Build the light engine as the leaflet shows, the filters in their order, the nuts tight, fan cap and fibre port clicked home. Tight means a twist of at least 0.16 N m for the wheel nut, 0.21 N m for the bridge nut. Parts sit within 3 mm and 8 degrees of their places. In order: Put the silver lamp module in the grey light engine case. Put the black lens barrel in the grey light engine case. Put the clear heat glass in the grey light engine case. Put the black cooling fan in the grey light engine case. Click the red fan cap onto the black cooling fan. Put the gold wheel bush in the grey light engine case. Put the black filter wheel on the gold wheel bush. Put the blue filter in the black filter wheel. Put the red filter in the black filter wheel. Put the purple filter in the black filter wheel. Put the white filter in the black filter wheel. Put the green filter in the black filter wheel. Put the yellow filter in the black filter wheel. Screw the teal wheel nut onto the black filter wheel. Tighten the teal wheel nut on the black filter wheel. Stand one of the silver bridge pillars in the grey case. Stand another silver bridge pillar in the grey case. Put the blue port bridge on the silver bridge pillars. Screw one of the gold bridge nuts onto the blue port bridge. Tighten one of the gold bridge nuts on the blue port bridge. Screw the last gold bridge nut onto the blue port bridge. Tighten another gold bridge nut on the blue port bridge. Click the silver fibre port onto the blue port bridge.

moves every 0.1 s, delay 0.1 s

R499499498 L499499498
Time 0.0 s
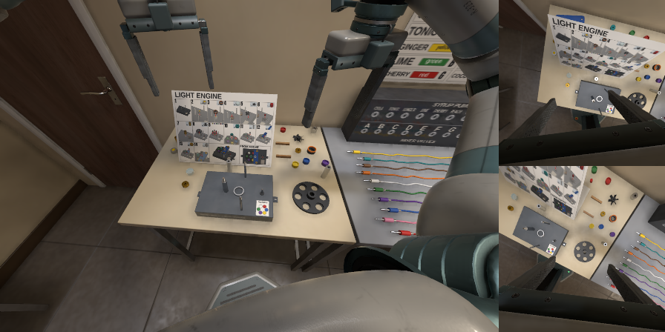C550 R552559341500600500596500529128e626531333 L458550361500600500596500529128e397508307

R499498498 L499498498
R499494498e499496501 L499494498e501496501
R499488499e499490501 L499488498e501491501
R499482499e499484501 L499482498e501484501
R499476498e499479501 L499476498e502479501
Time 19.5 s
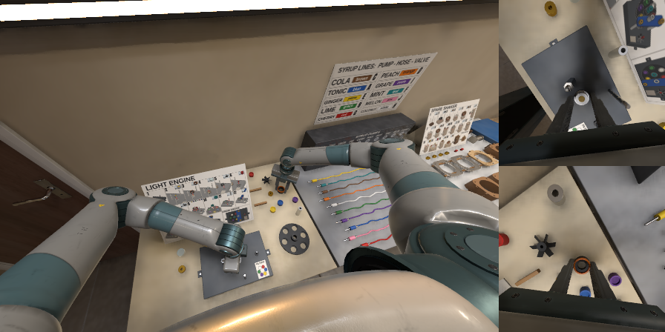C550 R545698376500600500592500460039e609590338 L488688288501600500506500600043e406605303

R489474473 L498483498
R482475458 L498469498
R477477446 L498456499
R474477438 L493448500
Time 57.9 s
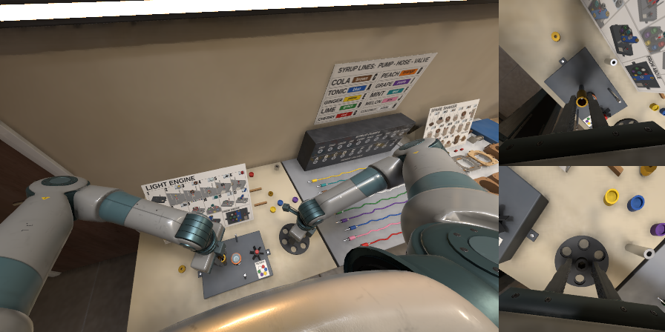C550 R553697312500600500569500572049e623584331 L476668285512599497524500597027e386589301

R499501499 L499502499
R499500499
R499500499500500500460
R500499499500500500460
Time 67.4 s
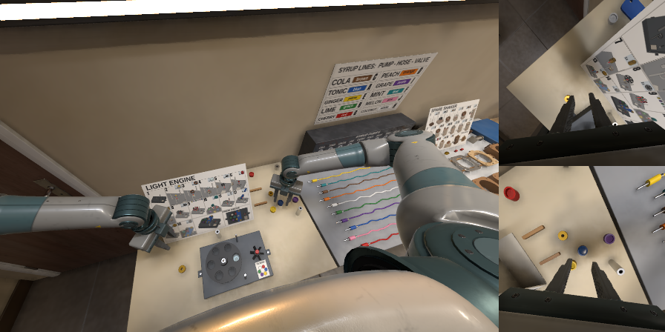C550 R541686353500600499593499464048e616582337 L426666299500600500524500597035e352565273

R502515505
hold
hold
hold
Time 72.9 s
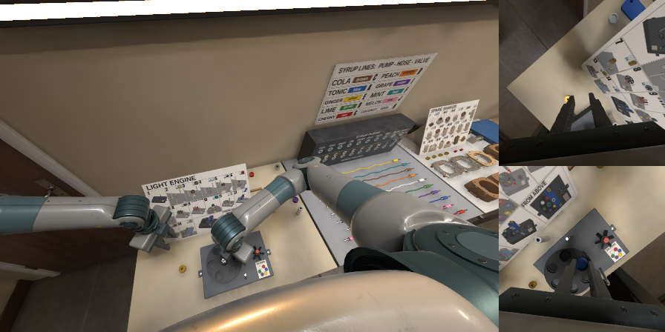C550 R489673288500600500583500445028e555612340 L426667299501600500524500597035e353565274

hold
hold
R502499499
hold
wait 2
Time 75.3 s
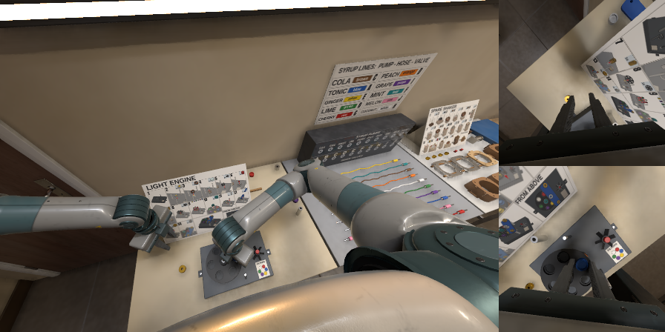C550 R489677287501600500583499445036e555614339 L426667299501600500524500597035e352565274

R506465510500499500500
R513464520500497500500
R521472532500495500500
R530485542500492500500
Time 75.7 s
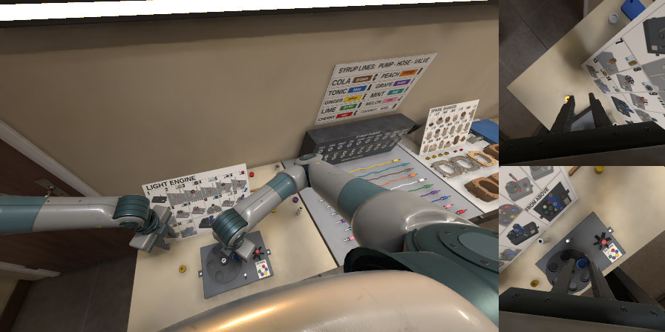C550 R490668290500600500584500446036e556609343 L426667299501600500524500597035e353565274

R535497550500491500500
R539505554500490500500
R540510557500490500500e567465505
R540511558500490500504
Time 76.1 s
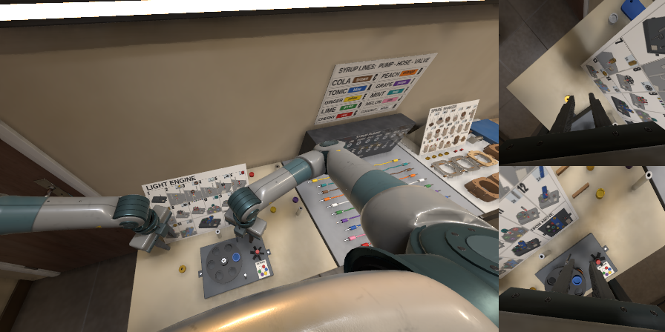C550 R498665303500600500588500452036e573599347 L426667299501600500524500597035e353565274

R539511559500490500500
R539511559500490500500
R539512559501489500500
R539513559501489500500
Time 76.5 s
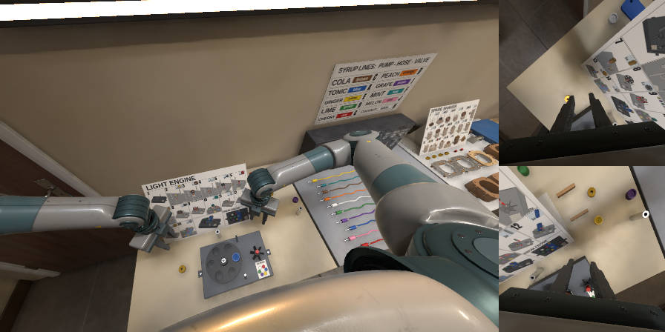C550 R512669324501600499593499464040e592588347 L426666299501600500524500597035e352565273

R537513560501489500500
R531513563501489501500
R522513565500489500500
R510513567500489500504
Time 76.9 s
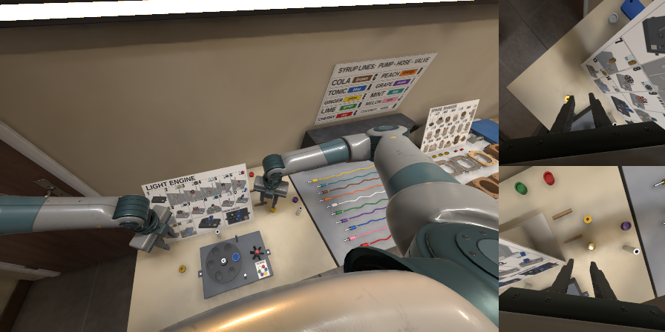C550 R523674344500600500597499476040e604582344 L426666299500600500524500597035e352565273

R497513567501488500500
R486513565501488500500e468499515
R476513564501489500500e458501518
R470511562501489500500
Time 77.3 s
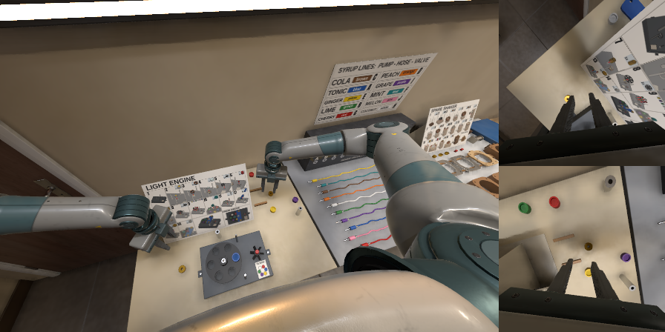C550 R524678365500600499599500489044e601580346 L426666299500600500524500597035e352565273

R466511561501489500500
R466511560501490500500
R466511559501490500500
R469512554501491501504
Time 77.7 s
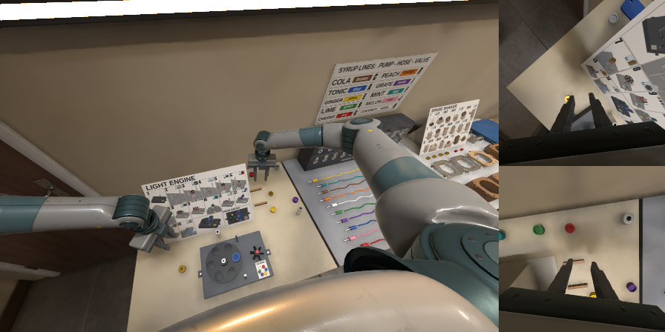C550 R515682385501600499600499501044e585581352 L426666298500600500524500597035e352565273

R474513545502492501500
R481515531
R490518517502497500500
R496517507
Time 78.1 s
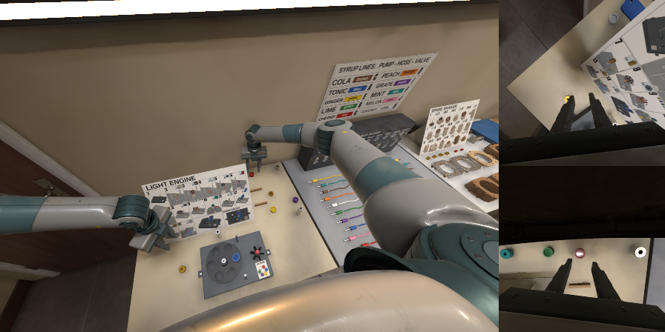C550 R506687401500600499600500510048e568585353 L426666298500600500524500597035e352565273

hold
R500505499
hold
R500500498500500500500
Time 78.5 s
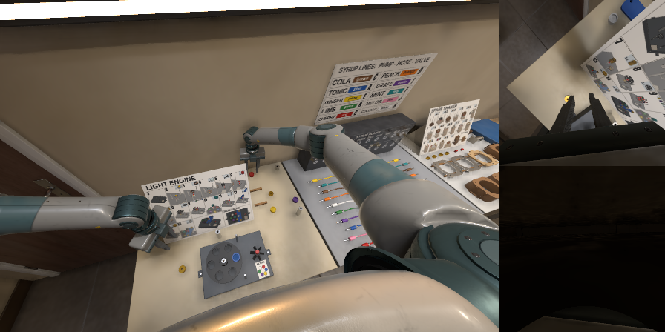C550 R505691403500600500599500511048e564588353 L426666298501600500524500597035e352565273

hold
hold
R501506500
R501512500
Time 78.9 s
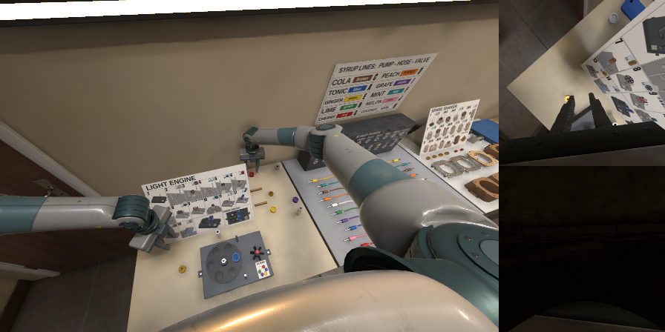C550 R504691403500600500599500511048e564588353 L426666298501600500524500597035e352565273

R501517500
R500516500
R500512500
R500508499
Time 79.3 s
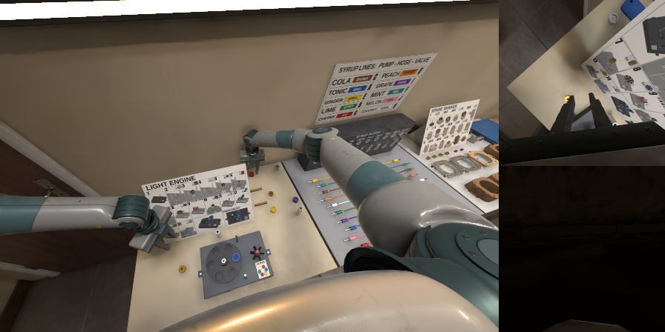C550 R505696404500600500599500511048e561591352 L426666298501600500524500597035e352565273

hold
hold
hold
R501499499500500500474
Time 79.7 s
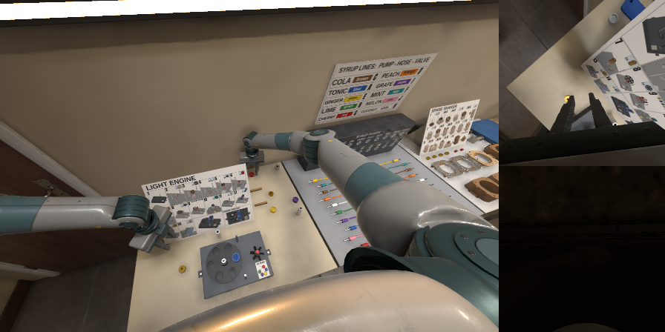C550 R504698404500600500599500511048e560592351 L426666298501600500524500597035e352565273

hold
hold
hold
R501498498500500500491
R501491498
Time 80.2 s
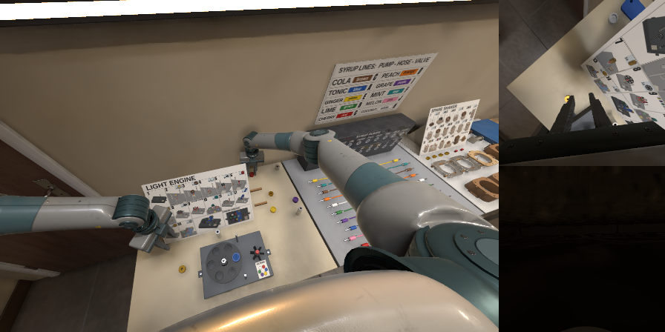C550 R504698404500600500599500511028e560592351 L426666298501600500524500597035e352565273

R502482497
R506470491
R511462482
R519463468
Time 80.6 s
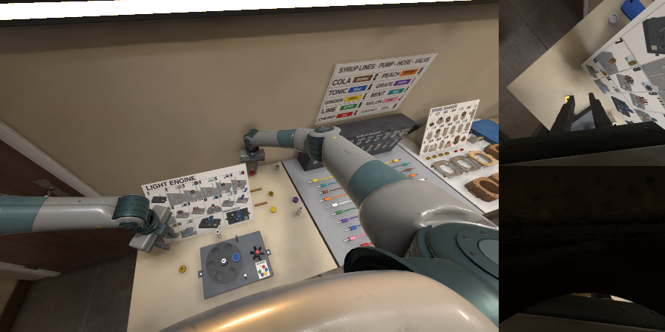C550 R505693402500600500599500511028e563589352 L426666298501600500524500597035e352565273

R527469455
R532476445
R534480440
R535481437
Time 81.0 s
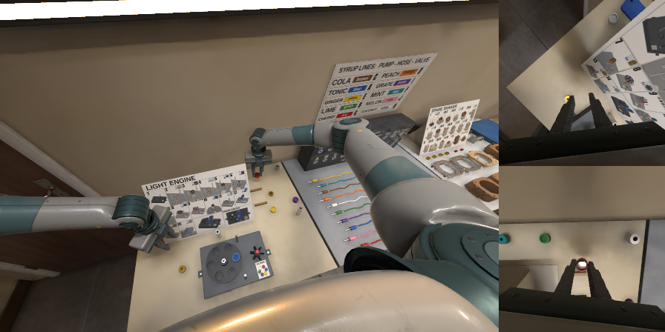C550 R513683389500600501599500511028e580582353 L426666298501600500524500597035e352565273

R534481436
R530480434
R524480432
R513480431e526493490
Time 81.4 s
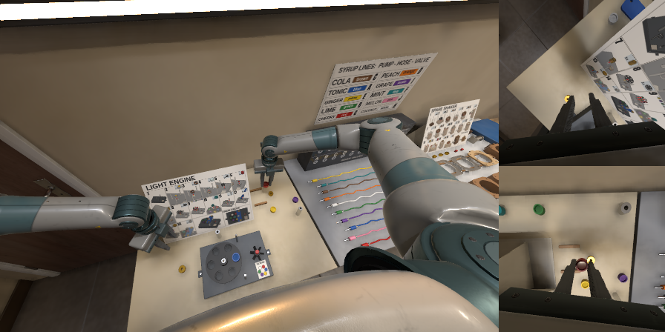C550 R523677369500600501599500511028e598578348 L426666298501600500524500597035e352565273

R501481431e512496495
R485482433
R472484436
R463486441
